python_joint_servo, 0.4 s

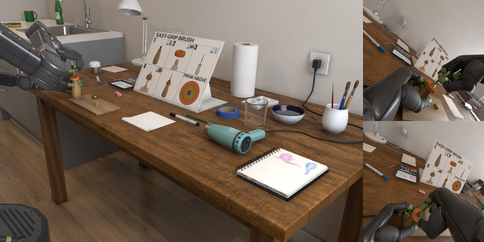R joints 46 22 -64 112 8 -99 86, 469 -54 121, 14 11 -98, 93 -35 10, 0, tips 18 36 106, 19 53 108, 7 44 67, -10 42 60, -22 40 55. L joints 18 21 -51 85 37 7 74, 470 -49 73, 17 -98 -9, -98 -17 -5, 23, tips 16 -25 124, 21 -61 125, 4 -64 125, -12 -66 121, -28 -61 109. Torso joints 312. Base. Camera -193 -1395 476, 64 67 -37, 72 -69 0
right.servo_j([0.804, 0.381, -1.110, 1.957, 0.141, -1.732, 1.502])
right.gripper.move(0.000)
right.move_thumb(0.018, 0.036, 0.106)
right.move_index(0.019, 0.053, 0.108)
right.move_middle(0.007, 0.044, 0.067)
right.move_ring(-0.010, 0.042, 0.060)
right.move_little(-0.022, 0.040, 0.055)
left.servo_j([0.313, 0.369, -0.888, 1.492, 0.650, 0.127, 1.284])
left.gripper.move(0.023)
left.move_thumb(0.016, -0.025, 0.124)
left.move_index(0.021, -0.061, 0.125)
left.move_middle(0.004, -0.064, 0.125)
left.move_ring(-0.012, -0.066, 0.121)
left.move_little(-0.028, -0.061, 0.109)
torso.move(0.312)
base.move(0.000, 0.000, 0.000)

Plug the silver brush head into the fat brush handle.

right.servo_j([0.791, 0.385, -1.117, 1.944, 0.129, -1.710, 1.506])
right.move_thumb(0.020, 0.053, 0.095)
right.move_index(0.023, 0.036, 0.095)
right.move_middle(0.007, 0.045, 0.063)
right.move_ring(-0.010, 0.043, 0.056)
right.move_little(-0.022, 0.042, 0.052)
left.gripper.move(0.008)
left.move_thumb(0.016, -0.034, 0.122)
left.move_index(0.021, -0.057, 0.124)
left.move_middle(0.004, -0.059, 0.123)
